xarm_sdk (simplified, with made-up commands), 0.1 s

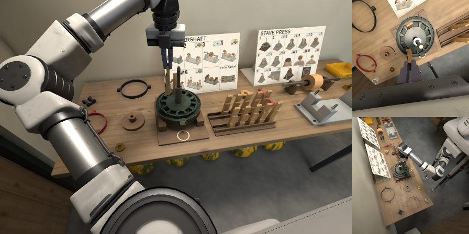R 711 -120 1141, 0 -1 -100, -35 -94 1, 7. Base. Camera 245 -20 1417, 63 -17 -76, -26 -96 0
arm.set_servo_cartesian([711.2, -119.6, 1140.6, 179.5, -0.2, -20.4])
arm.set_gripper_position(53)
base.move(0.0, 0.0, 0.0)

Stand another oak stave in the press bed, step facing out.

arm.set_servo_cartesian([738.8, -115.3, 1121.7, 179.6, -0.7, -37.3])
arm.set_gripper_position(0)
